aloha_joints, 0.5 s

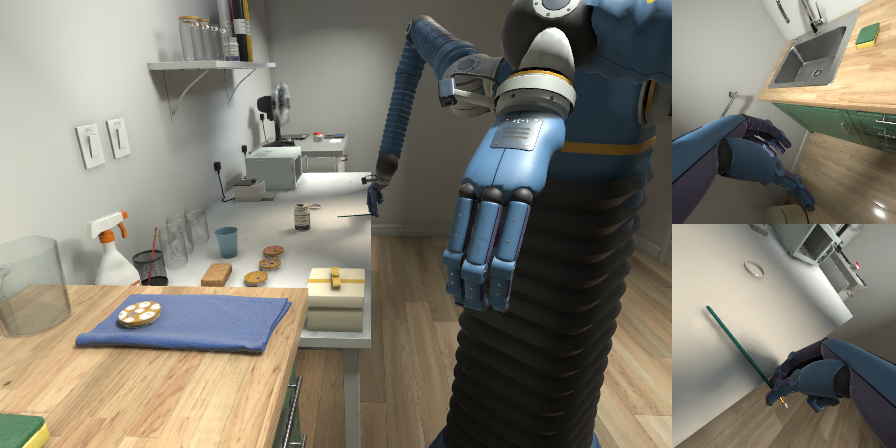R joints 56 132 -134 126 -163 46 -27, -129 -739 19, 4 10 -99, -39 -91 -11, 2, tips 15 33 144, 24 51 142, 6 48 142, -9 34 59. L joints 98 50 -89 116 65 -88 81, 679 200 393, -7 -2 -100, -96 -26 7, 70, tips 15 1 143, 23 -84 142, 6 -84 142, -11 -85 138. Torso joints 442. Camera 1016 381 585, -60 -72 -36, -76 65 -3
[1.707, 0.868, -1.562, 2.032, 1.127, -1.543, 1.422, 0.60, 0.015, 0.001, 0.143, 0.023, -0.084, 0.142, 0.006, -0.084, 0.142, -0.011, -0.085, 0.138, 0.980, 2.307, -2.337, 2.201, -2.841, 0.795, -0.467, 0.02, 0.015, 0.033, 0.144, 0.024, 0.051, 0.142, 0.006, 0.048, 0.142, -0.009, 0.034, 0.059, 0.442]

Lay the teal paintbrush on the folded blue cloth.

[1.707, 0.868, -1.562, 2.032, 1.127, -1.544, 1.423, 0.60, 0.015, 0.001, 0.143, 0.023, -0.084, 0.142, 0.006, -0.084, 0.142, -0.010, -0.085, 0.138, 0.896, 2.329, -2.228, 2.234, -2.764, 0.781, -0.503, 0.00, 0.015, 0.042, 0.143, 0.023, 0.047, 0.140, 0.006, 0.043, 0.140, -0.009, 0.035, 0.058, 0.442]
